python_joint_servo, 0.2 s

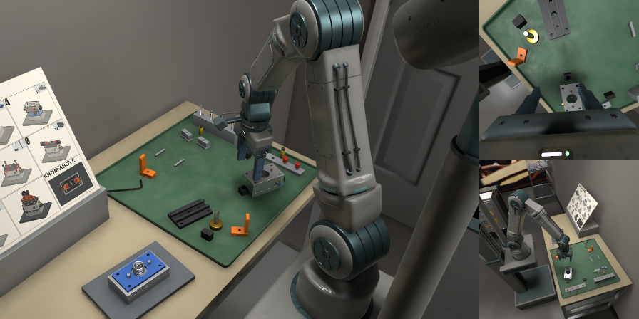R joints 17 19 -16 124 8 37 -100, 402 -202 123, 0 0 -100, 88 -47 0, 74. Torso joints 505. Base. Camera -101 662 922, 41 -67 -62, -81 -58 8
arm.servo_j([0.294, 0.335, -0.273, 2.172, 0.145, 0.652, -1.749])
arm.gripper.move(0.074)
torso.move(0.505)
base.move(0.000, 0.000, 0.000)

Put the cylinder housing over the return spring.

arm.servo_j([0.409, 0.400, -0.276, 2.088, 0.170, 0.676, -1.943])
